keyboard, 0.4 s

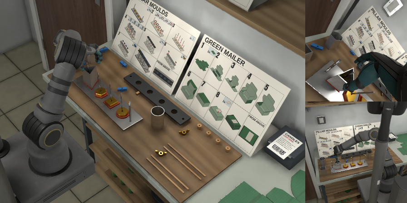R -247 1224 1423, 2 100 0, 76 -1 64, 64, tips 13 1 104, 20 77 105, 6 78 105. Base. Camera 1349, 1 71 70, 100 -1 0

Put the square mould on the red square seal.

> a52 r20 w36 e3
